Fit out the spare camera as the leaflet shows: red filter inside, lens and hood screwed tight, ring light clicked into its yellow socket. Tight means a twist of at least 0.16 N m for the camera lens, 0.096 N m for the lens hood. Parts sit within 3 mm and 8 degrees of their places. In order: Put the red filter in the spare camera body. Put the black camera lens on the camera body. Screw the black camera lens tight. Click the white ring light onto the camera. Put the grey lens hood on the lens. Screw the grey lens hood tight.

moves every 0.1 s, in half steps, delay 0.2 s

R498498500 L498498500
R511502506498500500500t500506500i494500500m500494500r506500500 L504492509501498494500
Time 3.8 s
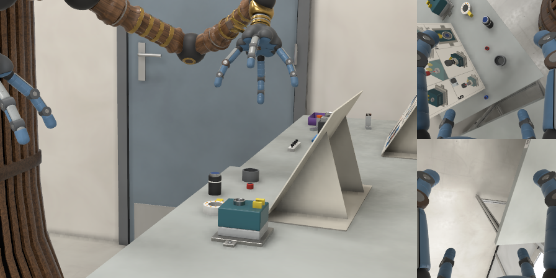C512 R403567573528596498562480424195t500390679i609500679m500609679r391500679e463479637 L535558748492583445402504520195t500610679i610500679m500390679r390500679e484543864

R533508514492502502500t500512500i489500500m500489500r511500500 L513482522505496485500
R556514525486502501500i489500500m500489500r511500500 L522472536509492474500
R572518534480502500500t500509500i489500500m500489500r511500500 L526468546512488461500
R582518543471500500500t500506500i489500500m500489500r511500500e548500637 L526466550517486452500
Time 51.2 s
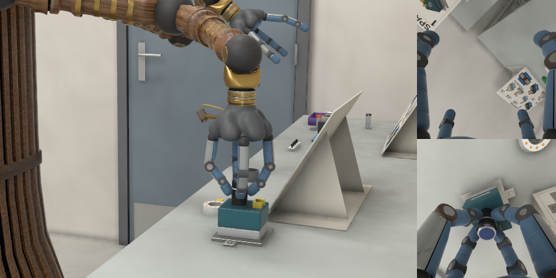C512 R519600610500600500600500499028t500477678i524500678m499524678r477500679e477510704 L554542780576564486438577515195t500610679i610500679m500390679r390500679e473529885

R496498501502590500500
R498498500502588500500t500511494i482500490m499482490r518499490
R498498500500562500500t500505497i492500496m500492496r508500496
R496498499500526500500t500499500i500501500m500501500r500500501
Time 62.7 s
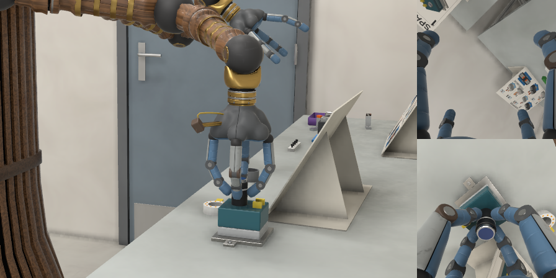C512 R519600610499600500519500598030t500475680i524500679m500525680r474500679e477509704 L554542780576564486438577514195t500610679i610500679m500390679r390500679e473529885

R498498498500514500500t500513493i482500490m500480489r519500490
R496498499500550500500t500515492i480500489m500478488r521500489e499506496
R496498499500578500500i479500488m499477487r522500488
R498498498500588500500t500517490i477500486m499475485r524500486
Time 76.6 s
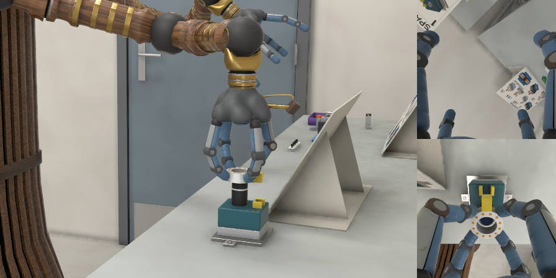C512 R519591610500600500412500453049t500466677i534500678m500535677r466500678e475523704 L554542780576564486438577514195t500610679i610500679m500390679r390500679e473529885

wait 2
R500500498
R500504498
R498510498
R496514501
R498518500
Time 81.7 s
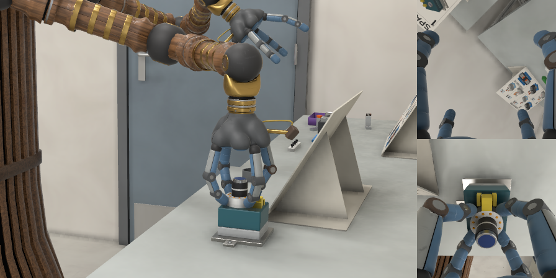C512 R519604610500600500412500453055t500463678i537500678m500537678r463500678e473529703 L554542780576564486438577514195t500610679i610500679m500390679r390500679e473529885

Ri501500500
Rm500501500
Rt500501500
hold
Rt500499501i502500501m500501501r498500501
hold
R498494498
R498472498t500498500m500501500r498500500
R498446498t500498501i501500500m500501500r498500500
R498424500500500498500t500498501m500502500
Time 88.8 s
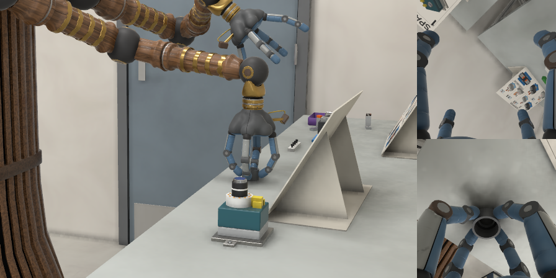C512 R532618729500600500472500404042t500470678i530500677m500531678r468500678e437534770 L554542780576564486438577514195t500610679i610500679m500390679r390500679e474529884

R501420447505502466500
R503430422505502452500e471512518
R504440409505502442500
R507444405501502436500
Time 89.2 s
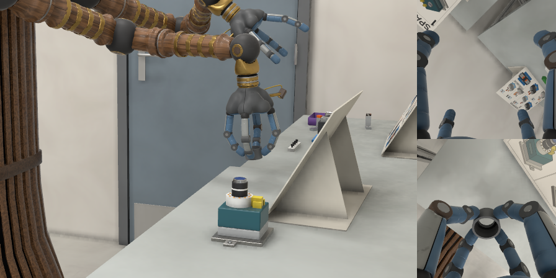C512 R533602723515599503472507404042t500470678i530500677m500531678r468500678e433529776 L554542780576564486438577514195t500610679i610500679m500390679r390500679e474529884

R506446399497504437500
R506450397492504442500
R507452393489506457500e500552471
R506456389489508474500e527532462
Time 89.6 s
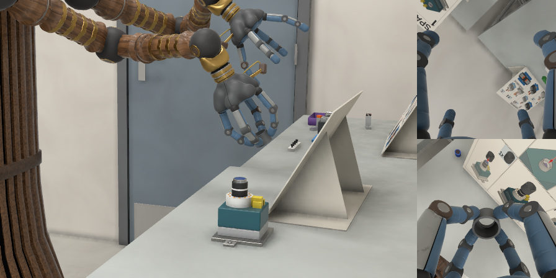C512 R536588703557582504476521405042t500470678i530500677m500531678r468500678e426537777 L554542780576564486438577515195t500610679i610500679m500390679r390500679e474529884

R504460387487508486500e544518454
R502464387487508495500e553510448
R495468387487508498500e554506446
R485476385488508500500e550508443
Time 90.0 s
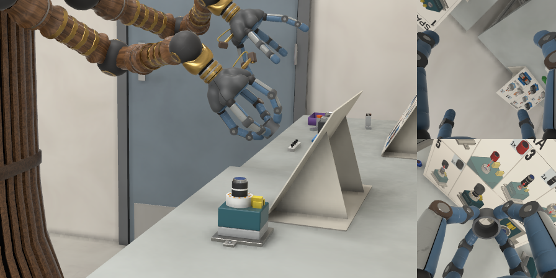C512 R539578678574567494476517404042t500470678i530500677m500531678r468500678e431545769 L554542780576564486438577514195t500610679i610500679m500390679r390500679e474529884

R477480384486508503500i489500496r513501494e545512442
R471482388487508507500e545508440
R468484394495506526500e569476427
R468482400506506548500e593442408
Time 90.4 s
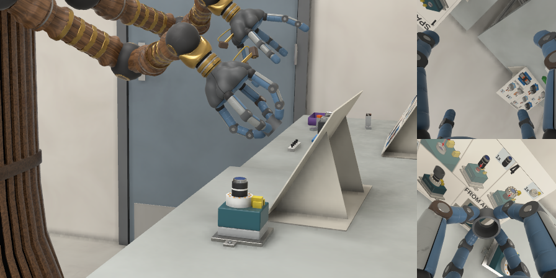C512 R537572653572567483471508405042t500470678i530500677m500531678r468500678e443546756 L554542780576564486438577514195t500610679i610500679m500390679r390500679e474529884

R469484408512504559500e600426390
R471484416517502564500e591424375
R470482420521502561500
R468484423521502555500
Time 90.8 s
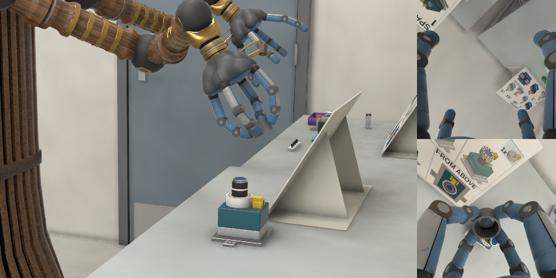C512 R529570631548586483467499406042t500470678i530500678m500531678r469500678e461536737 L554542780576564486438577514195t500610679i610500679m500390679r390500679e474529884

R470488433517502545500e545428389
R475490446512500530500e531430420
R483490467507500515500e518450449
R491494487503500505500
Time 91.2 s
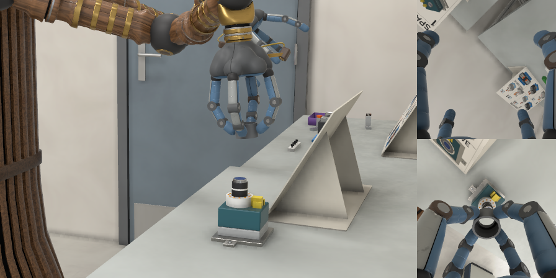C512 R521568614507600496466499406042t500470678i530500678m500531678r469500678e474521709 L554542780576564486438577515195t500610679i610500679m500390679r390500679e473529885

hold
hold
R498500498
hold
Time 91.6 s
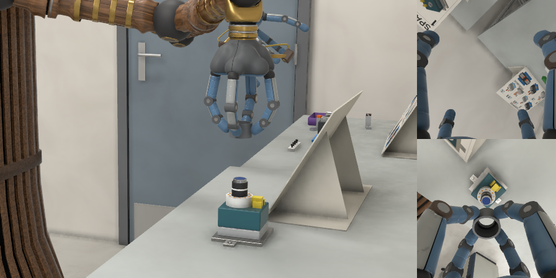C512 R519566610500600500466500406042t500470678i530500678m500531678r469500678e477514703 L554542780576564486438577514195t500610679i610500679m500390679r390500679e473529885

hold
R497502496
hold
hold
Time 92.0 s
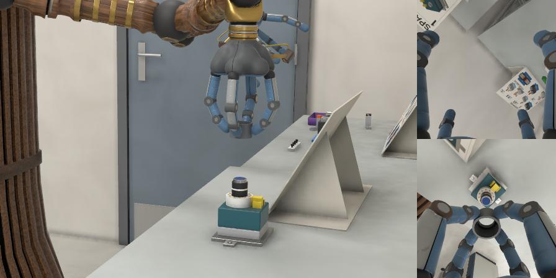C512 R519566610500600500466500406042t500470678i530500678m500531678r469500678e477514703 L554542780576564486438577515195t500610679i610500679m500390679r390500679e473529885

hold
R498510500500486500500
R498524500500472500500
R496534501500462500500
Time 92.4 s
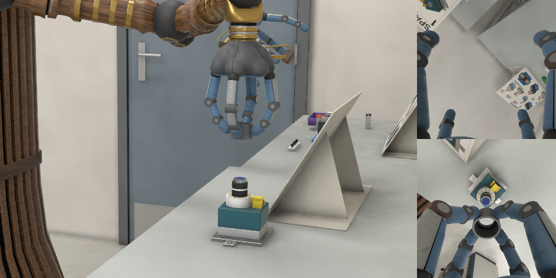C512 R519567610500600500467500405042t500470678i530500678m500531678r469500678e477515703 L554542780576564486438577514195t500610679i610500679m500390679r390500679e473529885

R496540501500456500500
R498548500500456500500
R498552498500462500500
R496550499500478500500
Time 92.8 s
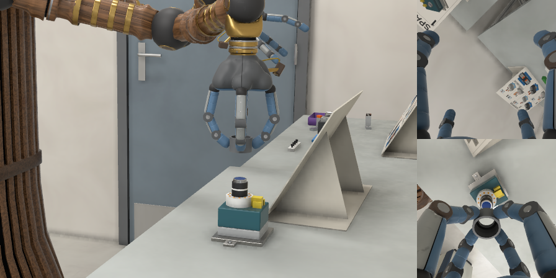C512 R519575610500600500498500400042t500470678i530500678m500531678r469500678e476520703 L554542780576564486438577514195t500610679i610500679m500390679r390500679e473529885

R496542499
R498532498
R498520498
R496510499
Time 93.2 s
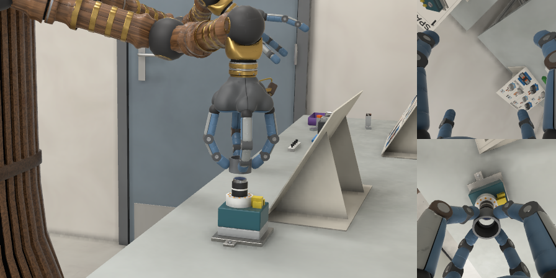C512 R519586610499600500512500401042t500470678i530500678m500531678r469500678e474526703 L554542780576564486438577515195t500610679i610500679m500390679r390500679e473529885

hold
hold
R498498498
hold
hold
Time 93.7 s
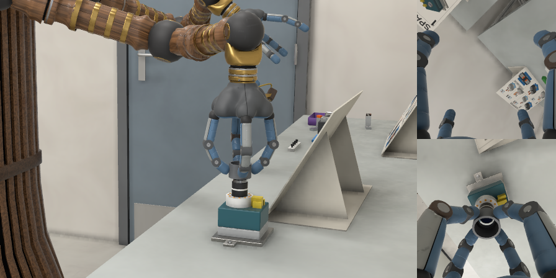C512 R519588610500600500511500401042t500470678i530500678m500531678r469500678e473528703 L554542780576564486438577514195t500610679i610500679m500390679r390500679e473529885

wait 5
R496504499
R496506499
R498506498
R498506498
R498506498t500509496i489500495m499488495r512500495
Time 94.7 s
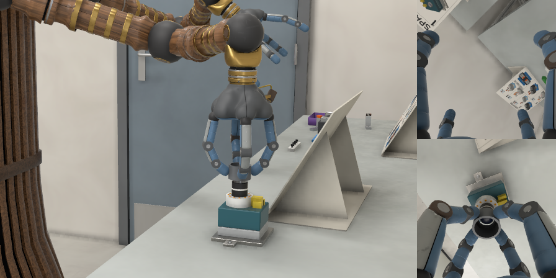C512 R519589610500600500511500401042t500470678i530500678m500531678r469500678e473528704 L554542780576564486438577514195t500610679i610500679m500390679r390500679e473529885

R498504500
hold
hold
R498502498502540500500
R498502498502582500500
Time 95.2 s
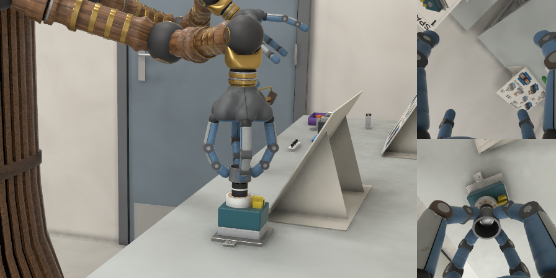C512 R519590610500600500511500401042t500470678i530500678m500531678r469500678e473528703 L554542780576564486438577514195t500610679i610500679m500390679r390500679e473529885

R496500499500596500500
R496500499500596500500e502488502
R496500501500596500500
R496500501500596500500
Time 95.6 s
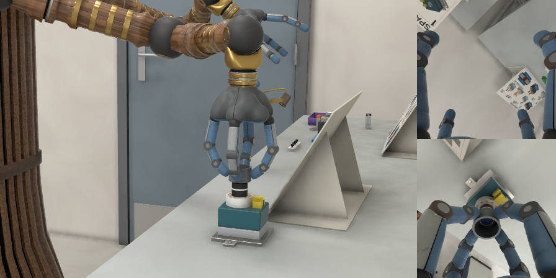C512 R519590610500600500463500407042t500470678i530500678m500531678r469500678e474525704 L554542780576564486438577514195t500610679i610500679m500390679r390500679e473529885

R496500501500594500500
R496500501500594500500
R496500501500596500500
R496500501500596500500e510458498
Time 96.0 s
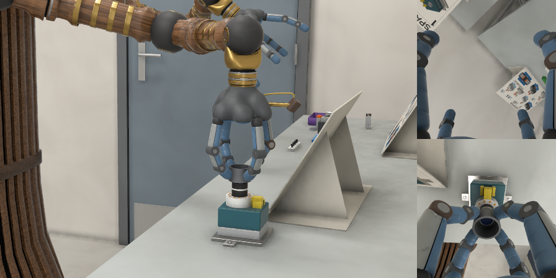C512 R519590610500600500410500457042t500470678i530500678m500531678r469500678e475521705 L554542780576564486438577515195t500610679i610500679m500390679r390500679e473529885

R496500501500594500500e512442498
R496498501500592500500e509446496
R496498501500590500500
R498500500500590500500
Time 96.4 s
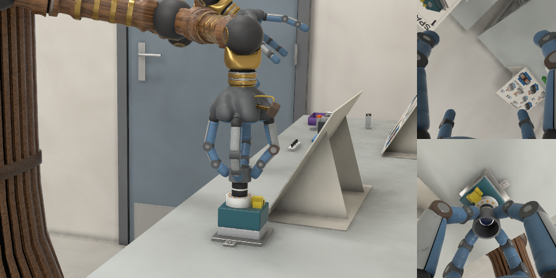C512 R519590610500600500405500530042t500470678i530499678m500531678r469500678e477512705 L554542780576564486438577514195t500610679i610500679m500390679r390500679e473529885

R498498500500590500500
R498498500502590500500
R498500500502590500500
R498500500500590500500
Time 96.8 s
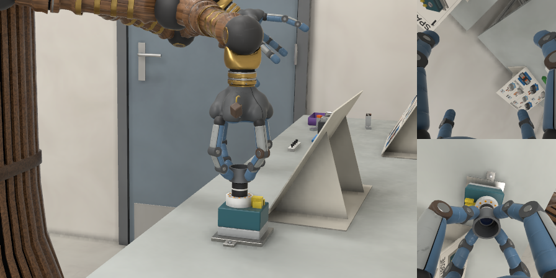C512 R519590610500600499447501585042t500470678i530499678m500531678r469500678e477507705 L554542780576564486438577515195t500610679i610500679m500390679r390500679e473529885

R498498502500590500500
R498498500500590500500
R498500500500590500500
R498500500502590500500
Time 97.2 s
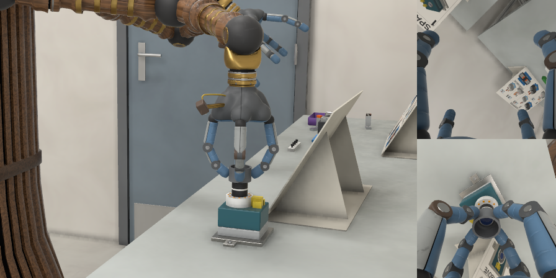C512 R519590610500600499514501599042t500470678i530499678m500531678r469500678e478505705 L554542780576564486438577515195t500610679i610500679m500390679r390500679e473529885

R498498500502590498500e501502494
R498500500500592500500
R498500500500592500500
R498500500500590500500
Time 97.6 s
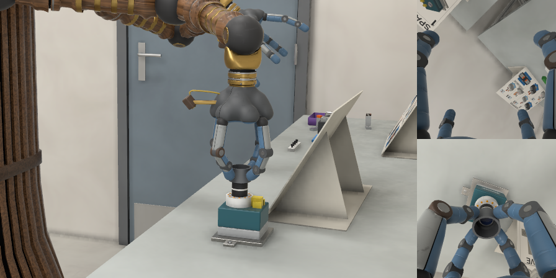C512 R519590610500600500575500566042t500470678i530499678m500531678r469499678e478504705 L554542780576564486438577514195t500610679i610500679m500390679r390500679e473529885

R498500498502590500500
R498500498502590498500
R498500498500590498500
R498498498500590500500
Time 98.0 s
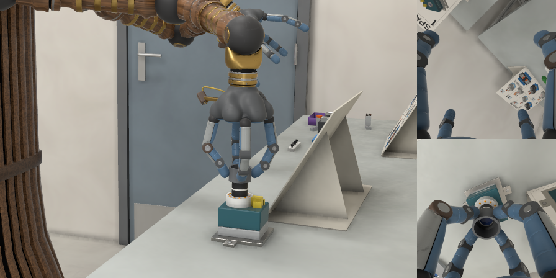C512 R519590610499600500600501501042t500470678i530500678m499531678r469499678e478503705 L554542780576564486438577514195t500610679i610500679m500390679r390500679e474529885

R498500498500590500500
R498500498500590500500
R498498498502570500500t500505498i495500498m500494498r506500498
R498500498502532498500t500499500i499500500m500499500r501500500
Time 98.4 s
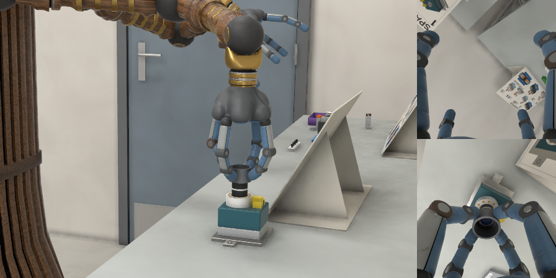C512 R519590610499600500577500436042t500470678i530500678m500531678r469500678e478502705 L554542780576564486438577514195t500610679i610500679m500390679r390500679e474529885

Ri501500500m500501500r499500500
R496500501500500500500t500498500i501500500m500502500r498500500
Rt500498500i502500500m500502500r498500500
R498500498t500497500i503500500m500503500r497500500
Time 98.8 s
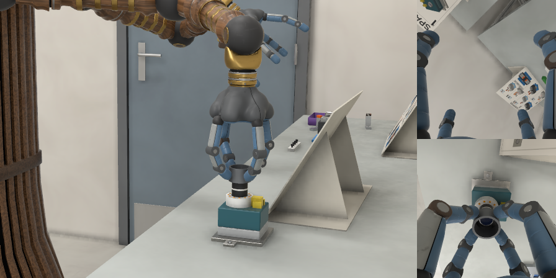C512 R519590610500600500552500415044t500468678i531500678m500532678r467500678e478501704 L554542780576564486438577514195t500610679i610500679m500390679r390500679e474529885

hold
Rt500498500r499500500
Rt500498500i502500500r499500500
Ri502500500m500501500
R498498498500478500500e499512496
R498498498500440500500i502500501r499500501
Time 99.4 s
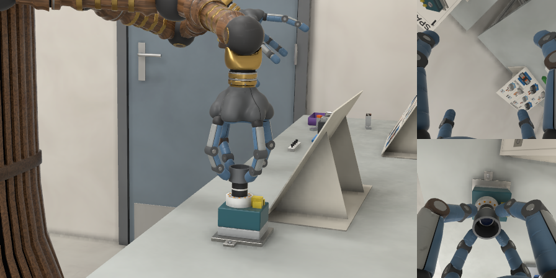C512 R519590610500600500552500415052t500465678i535500678m500536678r464500678e478501704 L554542780576564486438577514195t500610679i610500679m500390679r390500679e474529885

R498500498500416500500t500499501
R498500498500410500500
R496498499500410500500t500499500
R496498499500410500500
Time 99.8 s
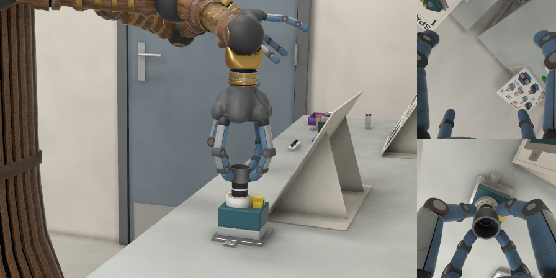C512 R519590610499600500581500441054t500463679i537500679m500537678r463500679e478503705 L554542780576564486438577514195t500610679i610500679m500390679r390500679e473529885

R498500498500410500500
R498500498500410500500e499514496
R498498498500410500500
R498500498500410500500
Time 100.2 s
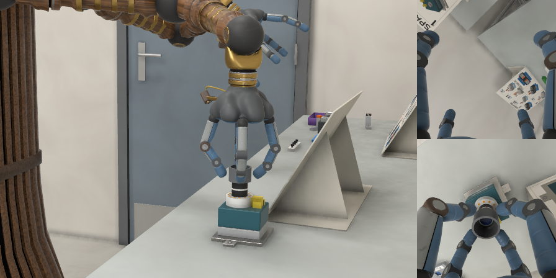C512 R519590610500600500600500508054t500463679i537500679m500537678r463500679e478503705 L554542780576564486438577514195t500610679i610500679m500390679r390500679e473529885

R498500498500410498500
R496498499500410498500
R496498501500410500500
R498498498500410500500
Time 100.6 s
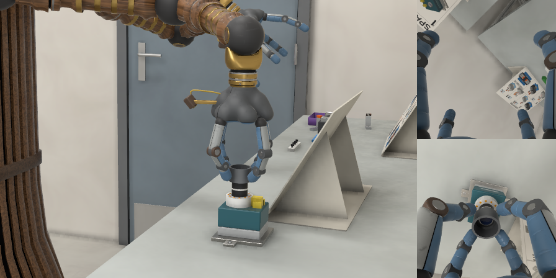C512 R519590610500600500570500571055t500462679i537500679m500537678r463500679e478504705 L554542780576564486438577514195t500610679i610500679m500390679r390500679e473529885

R498500498500410500500e500514492
R496500499500410500500
R496498499500410500500
R498498498500410500500
